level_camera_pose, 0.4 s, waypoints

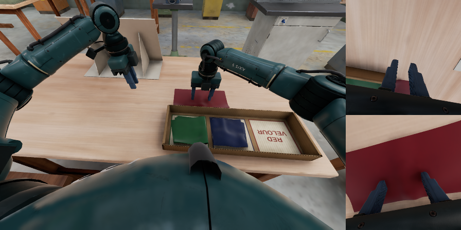R 129 420 432, 0 100 0, 100 0 -8, 65. L -149 318 404, 13 99 -1, 9 0 100, 21. Base. Head 10 52. Camera 441, 0 79 62, 100 0 0
R532605358500600500600500492065 L463579351513599499509500600021 B500500500 E500500

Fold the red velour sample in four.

R532605359500600500600500492076 L463580351514599499509499600021 E499500
